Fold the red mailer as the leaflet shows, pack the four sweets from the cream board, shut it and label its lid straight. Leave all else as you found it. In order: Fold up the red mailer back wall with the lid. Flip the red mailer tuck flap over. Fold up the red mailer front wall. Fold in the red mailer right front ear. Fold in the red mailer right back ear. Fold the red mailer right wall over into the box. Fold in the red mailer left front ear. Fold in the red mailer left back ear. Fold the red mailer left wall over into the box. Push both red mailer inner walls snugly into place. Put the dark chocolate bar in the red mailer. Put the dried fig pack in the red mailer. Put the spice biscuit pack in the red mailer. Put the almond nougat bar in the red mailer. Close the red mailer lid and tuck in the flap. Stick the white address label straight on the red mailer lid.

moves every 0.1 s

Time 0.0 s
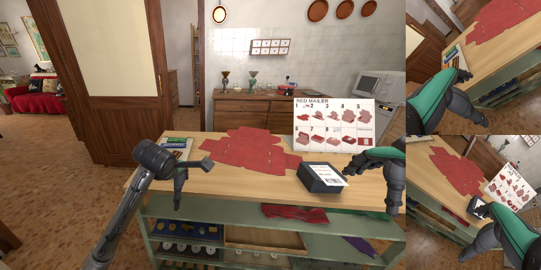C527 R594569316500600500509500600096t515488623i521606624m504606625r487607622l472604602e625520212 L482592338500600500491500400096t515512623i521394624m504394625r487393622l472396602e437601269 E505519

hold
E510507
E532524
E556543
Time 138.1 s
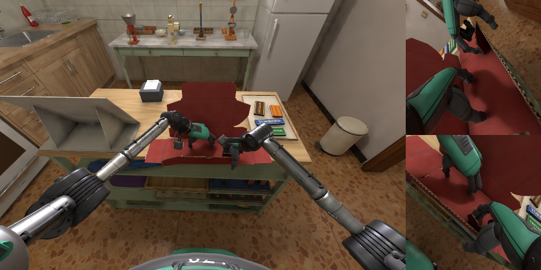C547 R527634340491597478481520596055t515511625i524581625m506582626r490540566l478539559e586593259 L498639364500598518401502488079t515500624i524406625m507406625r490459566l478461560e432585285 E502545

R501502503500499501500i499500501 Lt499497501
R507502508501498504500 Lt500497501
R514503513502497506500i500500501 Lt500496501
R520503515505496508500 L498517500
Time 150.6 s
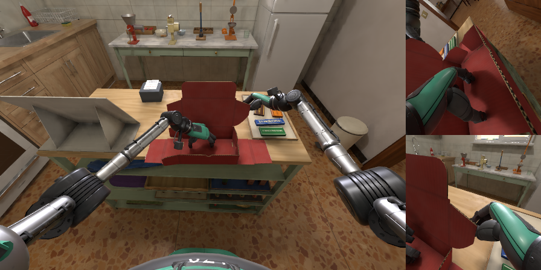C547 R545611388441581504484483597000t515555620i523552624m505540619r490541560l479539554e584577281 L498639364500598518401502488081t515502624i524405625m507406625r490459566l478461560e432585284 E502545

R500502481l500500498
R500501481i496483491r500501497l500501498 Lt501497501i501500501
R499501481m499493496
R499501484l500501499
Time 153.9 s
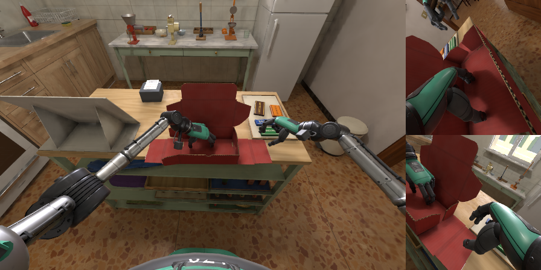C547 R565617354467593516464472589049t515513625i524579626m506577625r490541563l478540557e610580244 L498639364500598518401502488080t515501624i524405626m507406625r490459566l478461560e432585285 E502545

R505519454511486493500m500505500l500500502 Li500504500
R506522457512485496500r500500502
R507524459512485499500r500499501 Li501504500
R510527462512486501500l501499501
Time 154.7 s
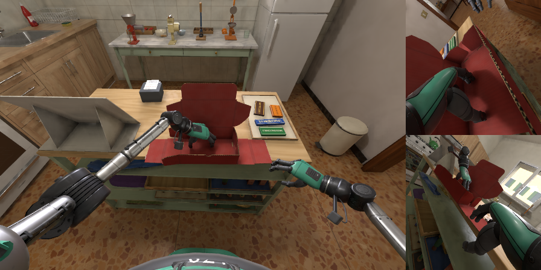C547 R574638323460583540442444559055t515511625i524581626m506582625r490540566l479539560e601588214 L498639364499598518401501488080t515501624i524405625m507406625r490459566l478461560e432585285 E502545

R511540505508504508500
R504536510506503506500
R499532511504503505500
R495522515503502503500
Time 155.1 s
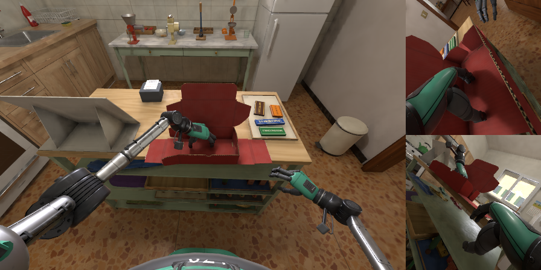C547 R577652325455574549450433555055t515511625i524581626m506582625r490540566l479539560e589598221 L498639364499598518401501488080t515501625i524405625m507406625r490459566l478461560e432585284 E502545

R492511519
R493503521500501500500
R494500518 Li501505502
R496499511
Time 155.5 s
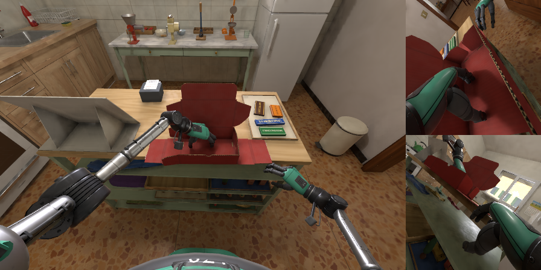C547 R574655333454572552453430554055t515511625i524581626m506582625r490540566l479539560e586600229 L498639364499598518401502488080t515501625i524405625m507406625r490459566l478461560e432585284 E502545

hold
R500501503
R500501503 Li500505500
R500499503500499500500 Lt502495500
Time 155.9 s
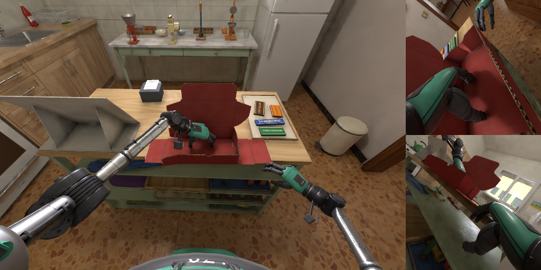C547 R573655334454572552452430554055t515511625i524581626m507581625r490540566l479539560e586600229 L498639364500598518401502488080t515501625i524405626m507406625r490459566l478461560e432585285 E502545

R501490505499497500500e510495501
R502479507498494499500m500502500
R502473509498492499500
R502471511498491499500m499503500 Li501506500
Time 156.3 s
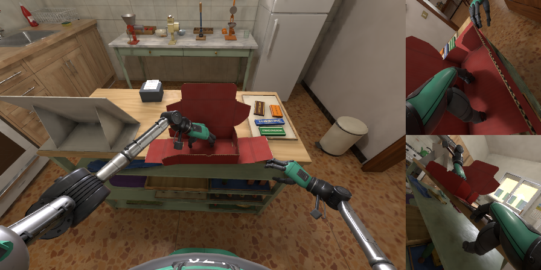C547 R574648335451573548448431550055t515511625i524581626m507581625r490540566l479539560e591597230 L498639364500598518401502488080t515501624i523405625m507406625r490459566l478461560e432585285 E502545

R499472513497489497500m498503500
R496471516496488496500
R493472516496487496500 L496517498t502494501i503506501
R491472516496487496500
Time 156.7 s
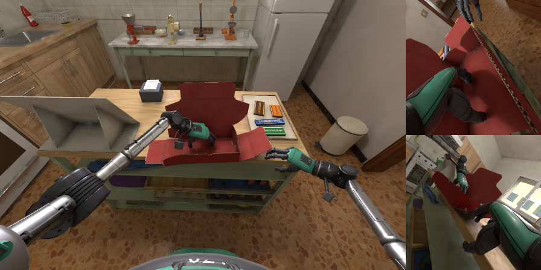C547 R572636339447577536436436543055t515511625i524581626m506581625r490540566l479539560e598592237 L498639364499598518401501487080t515501624i521405625m507406625r490459566l478461560e432585285 E502545

R487474515496489495500m499504501
R484475514496490494500 Li505507502
R481476514496491493500m499503500e509487520
R480477513496491493500e508487521 Lt503495502
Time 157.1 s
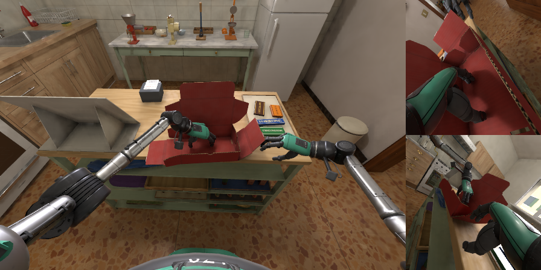C547 R566625344450583524425444535056t515511625i524581626m505584626r490540566l479539560e602587246 L498639364499598518401502487080t515500624i522405625m507406625r490459566l478461560e432585284 E502545

R480479512496492493500 Li505507501
R478481511497493493500m500500499 Lt502495501
R475483512497494492500 L496518496
R473485512497495492500m501500500
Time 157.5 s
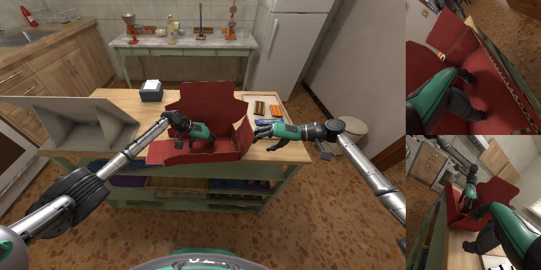C547 R557617348457589515416455529056t515511625i524581626m505583625r490540566l479539560e602583255 L498639364499598518401502487079t515501625i523406626m507406625r490459566l478461560e432585284 E502545

R472488512497495492500
R471490511497495492500m501500501
R470493510498496492500
R470497509498496493500 Lt502496500i504506500
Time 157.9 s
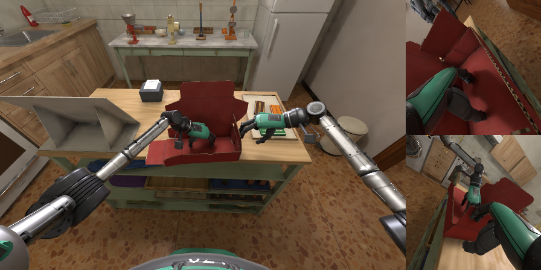C547 R545613352467594509409466525055t515511625i524580626m507583625r490540566l479539560e599581264 L498639364499598518401502487079t515500625i524406626m507406625r490459566l478461560e432585284 E502545

R471503509498495493500i500502500
R472509509498494492500m500499500
R476515507499495493500i500506500
R482518505499496494500i500506500 Lt502495501
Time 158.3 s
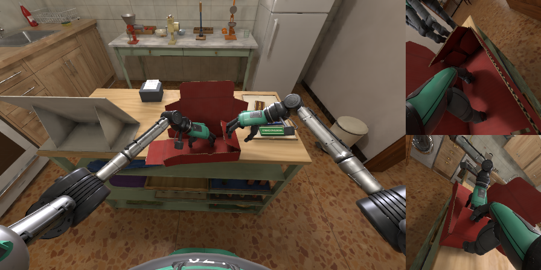C547 R535615354476597504405476519054t515511625i524578626m507582626r490540566l479539560e592580272 L498639364499598518401502487080t515501624i524406625m507406625r490459566l478461560e432585284 E502545

R487520504499496495500i500506500
R491521504499496496500
R495522503499496496500 Li504505501
R498521504500496496500t500501500i500498500
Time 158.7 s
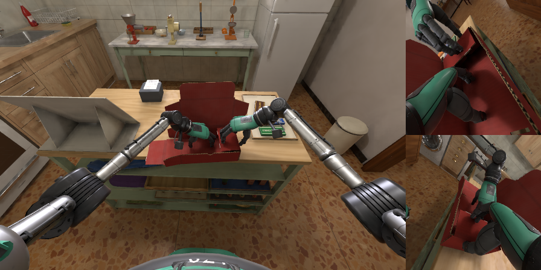C547 R530624355483599501402483512057t515510624i524585626m506580625r490540566l479539560e587580276 L498639364499598518401502487080t515501624i524406625m507406625r490459566l478461560e432585284 E502545

R499521507500496495500i499500500m499500500 Li503505502
R499520508499497495500t501507500i500498500m500497500r500500499l500500499
R500513507499498496500t501508500i500497500m500496500r500500497l500500498
Rl501500497
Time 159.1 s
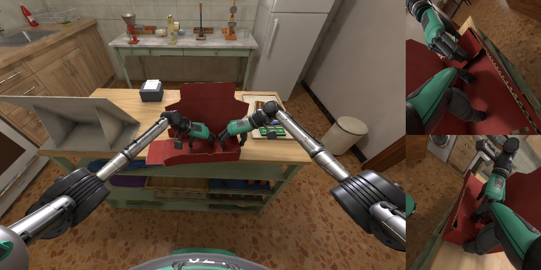C547 R531630357489599500401489508054t515512625i524583626m507580625r490540565l479539559e583579280 L498639364500598518401502487079t515500624i524406626m507406625r490459566l478461560e432585284 E502545

Rt500508499i500497500m500496500r500500497
Rt500509499i500498500m499495499r500500497l501501497 Li503505500
R499502502501500500500t500510499i500497500
R500501504504499498500t500511499m500494499r500501498
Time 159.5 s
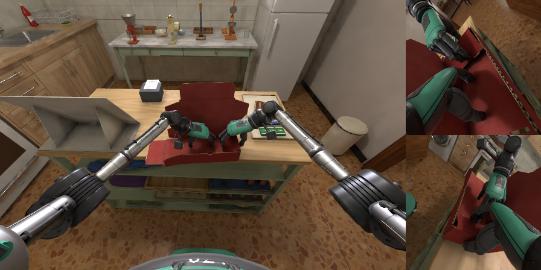C547 R531631357490599501401490507050t516513624i524579626m506578625r490540561l479540555e583579280 L498639364500598518401502487079t515500624i524406626m507406625r490459566l478461560e432585284 E502545

R501501507507498496500t500514499i500496500m500493499l500501500
R501501509509497494500t499515498i500496499m500492499r500501500 Li503504501
R501500509509497494500t498515498i500495499m499491499
R501500509510497494500t498516497i499494499m499491498
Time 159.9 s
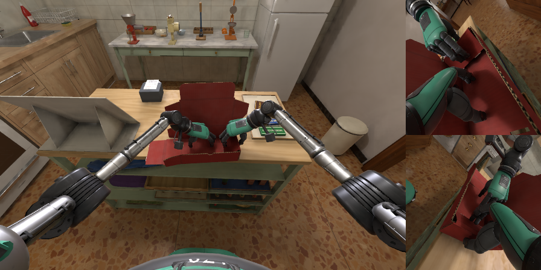C547 R532631360497599512400497503039t517519624i524574625m506573625r490541561l479541555e584579279 L498639364500598518401502487079t515500624i524406626m507406625r490459566l478461560e432585284 E502545

R502500509510497494500t498516497i499494499m500491498
R502500509509497494500t498517496i499494499m500491498
R501500508509497494500t497517496i500495499m500492498
R501501506509497495500t497516496i500494499m500492498r500500499l500500499
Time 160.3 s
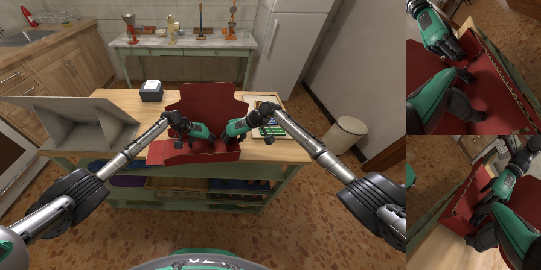C547 R533631362506597525400506498025t518527623i523568624m506566623r490541561l479541555e586579278 L498639364500598518401502487079t515500624i524406626m507406625r490459566l478461560e432585284 E502545

R500503503509498496500t497516495i500494499m500492498 Li502504500
R500504502508499496500t497516495i500494499m500492498
R499504502508499496500t497517495i500494499m499492498r500501499e508500494
R499504502508498496500t498516495i499494499m499493498
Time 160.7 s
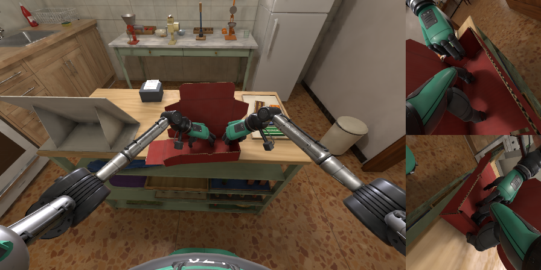C547 R534632363511592537401513497014t516532622i523563623m506561623r490541560l478541554e589580275 L498639364499598518401502487079t514500624i523406625m507406625r490459566l478461560e432585285 E502545

R499505502508498496500t499518495i499495499m499493498 Lt503495501
R500506502507499496500t499519494i499493499m500491498l500500499
R501507502507499495500t499522493i500493498m500491497r500500499 Lt504495501i503504501
R501509502507499495500t499523491i499491498m500489496
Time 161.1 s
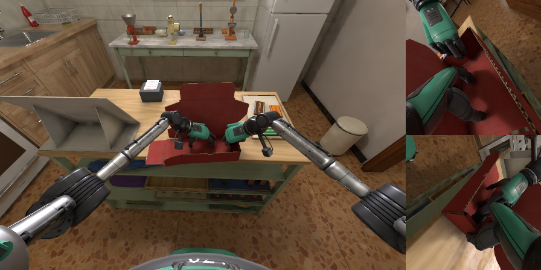C547 R535632363516587547402520497012t516533623i523561623m506560623r490542559l478541553e592581273 L498639365499598518401501487079t514500624i523406625m507406625r490459566l478461560e432585285 E502545

R501510502507499496500t499525491i499491498m499489496 Lt504496501i504504501
R501509503504499497500t500526490
Rt502525490i500494498m500492497r500501499 Lt505496501
R499506503t502527489i499493498m500491497l501501499
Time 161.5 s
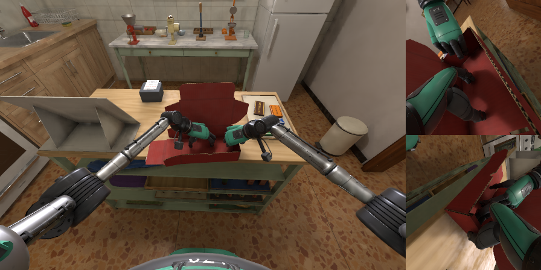C547 R535633363519582554403524497005t514536623i523557623m506555623r490542558l478541553e593581271 L498639365499598519401502487079t514500625i523406625m507406625r490459566l478461560e432585285 E502545

R499506503t502528488i499492497m500490496 Lt505497501
Rt502529487 Li504504501
Rt502530486i499491497m499489495 Lt505497500
Rt503531485i499491496r499500499l500500499 Lt505498500
hold
Rt503533483i499490496m499488494
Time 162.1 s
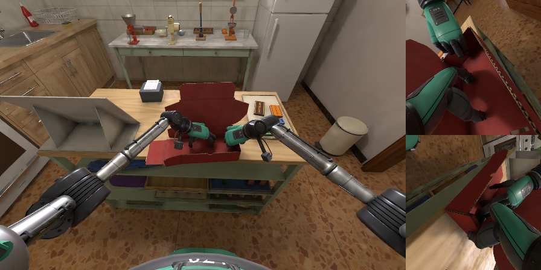C547 R535633363519582554403524497004t514536623i523556623m505555623r490542557l478542552e593581271 L498639365499598519401502488079t515500624i524406626m507406625r490459566l478461560e432585285 E502545

hold
Rt504534482i498489495m500487493r500501499
hold
Li504503501
R499509503 Lt505499501
R499512503
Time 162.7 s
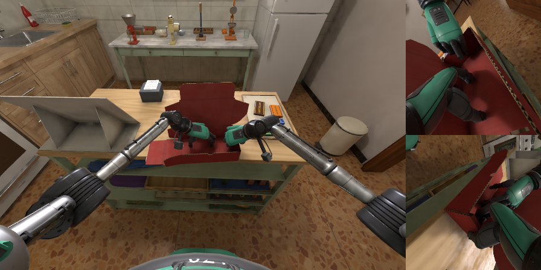C547 R535633363519582554403524497004t514536623i522556622m505555623r490543556l478542551e593581271 L498639365500598519401502488079t515500625i524406626m507406625r490459566l478461560e432585285 E502545

R499513503t506534482 Lt505499500i504503500
R499514503
R500515503
R500516503 Lt506500500
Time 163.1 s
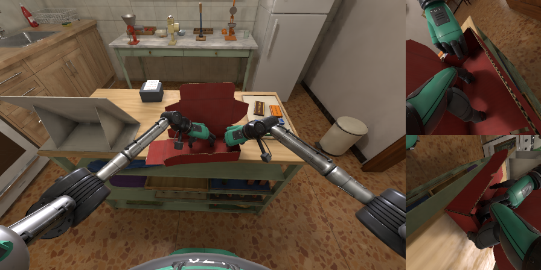C547 R535633363519582554403524497004t514536623i522555622m505554622r490543556l478542551e593581271 L498639365500598519401502488079t514500624i524406625m507406625r490459566l478461560e432585285 E502545

L497519497
hold
R500516503
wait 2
R500503504499500500500
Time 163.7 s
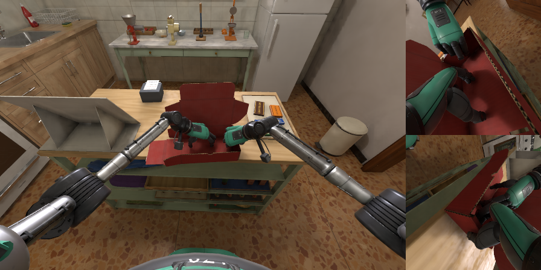C547 R535634364519582555403524497004t514535623i522554621m505553621r490543556l478542551e592582271 L498639365500598519401502488079t514500624i524406625m507406625r490459566l478461560e432585285 E502545

Lt507500501
Lt507499501
hold
R500501502 Li503502501
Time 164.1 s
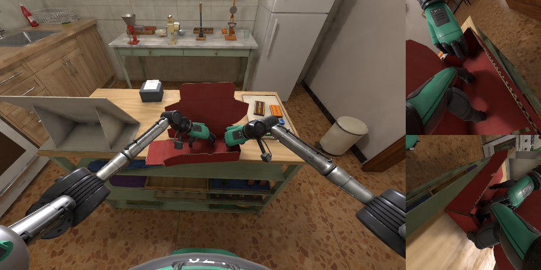C547 R535633363518582554403524497004t515535623i522554622m505554622r490543556l478542551e593581271 L498639365500598519401502488079t515501625i524406625m507406625r490459566l478461560e432585285 E502545

hold
R499502503i499489496m500487493
hold
R500501502
